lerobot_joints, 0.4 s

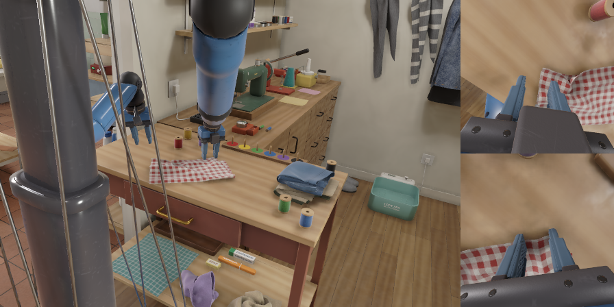R joints -30 40 41 2 -73 159, 596 86 836, 11 9 -99, 77 -64 2, 36. L joints 9 -9 123 2 -100 24, 415 263 916, 25 0 -97, 53 -84 13, 36. Torso joints 738. Base. Camera -492 -530 1419, 82 40 -42, 46 -88 7
{"right_j1.pos": -29.8, "right_j2.pos": 39.7, "right_j3.pos": 40.7, "right_j4.pos": 1.5, "right_j5.pos": -72.6, "right_j6.pos": 159.3, "right_grip.pos": 38, "left_j1.pos": 9.5, "left_j2.pos": -9.2, "left_j3.pos": 123.1, "left_j4.pos": 2.4, "left_j5.pos": -99.8, "left_j6.pos": 24.3, "left_grip.pos": 38, "t1.pos": 738.1, "forward.pos": 0.0, "left.pos": 0.0, "turn_left.pos": 0.0}

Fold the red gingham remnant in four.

{"right_j1.pos": -29.7, "right_j2.pos": 39.9, "right_j3.pos": 39.8, "right_j4.pos": 1.7, "right_j5.pos": -72.0, "right_j6.pos": 159.1, "right_grip.pos": 35, "left_j1.pos": 9.5, "left_j2.pos": -9.1, "left_j3.pos": 123.0, "left_j4.pos": 2.4, "left_j5.pos": -99.9, "left_j6.pos": 24.3, "left_grip.pos": 38, "t1.pos": 737.9, "forward.pos": 0.1, "left.pos": 0.1, "turn_left.pos": 0.0}
